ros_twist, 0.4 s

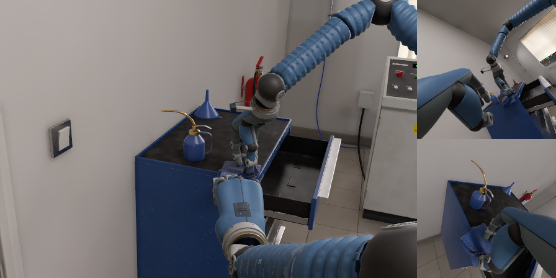R 733 -319 201, -9 8 -99, 56 -82 -12, 56, tips 27 33 198, 37 115 200, 7 116 199, -22 116 194. L 649 75 247, 33 -70 -64, -27 58 -77, 35, tips 26 -45 198, 37 -105 200, 7 -105 199, -22 -106 194. Camera 411 1042 840, 30 -88 -37, -94 -33 4

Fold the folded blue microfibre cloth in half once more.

right_twist: {linear: {x: 0.010, y: -0.006, z: -0.006}, angular: {x: 0.24, y: 0.12, z: 0.08}}
right_gripper: {position: 0.056}
right_thumb: {thumb_x: 0.000, thumb_y: 0.000, thumb_z: 0.000}
right_index: {index_x: 0.000, index_y: 0.000, index_z: 0.000}
right_middle: {middle_x: 0.000, middle_y: 0.000, middle_z: 0.000}
right_ring: {ring_x: 0.000, ring_y: 0.000, ring_z: 0.000}
left_twist: {linear: {x: 0.000, y: -0.003, z: 0.000}, angular: {x: 0.00, y: 0.00, z: 0.00}}
left_gripper: {position: 0.034}
left_thumb: {thumb_x: 0.000, thumb_y: 0.000, thumb_z: 0.000}
left_index: {index_x: 0.000, index_y: 0.000, index_z: 0.000}
left_middle: {middle_x: 0.000, middle_y: 0.000, middle_z: 0.000}
left_ring: {ring_x: 0.000, ring_y: 0.000, ring_z: 0.000}
